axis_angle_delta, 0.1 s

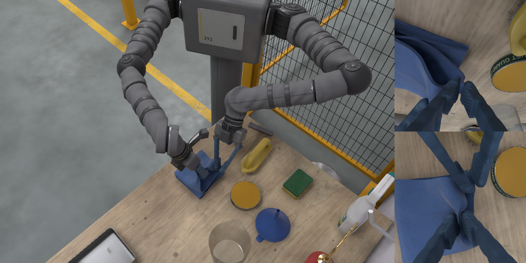R 605 87 79, -17 33 -93, 47 86 22, 3. L 563 139 74, 55 -7 -83, 22 97 6, 3. Camera 1100 289 1086, -53 -22 -82, -33 94 -5

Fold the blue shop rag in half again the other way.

right position: 0.2 0.7 -0.5; rotation: -0.15 -0.88 -0.45 0.2; gripper: 0.0
left position: 0.3 0.7 -1.0; rotation: -0.28 0.96 0.00 0.5; gripper: 0.6
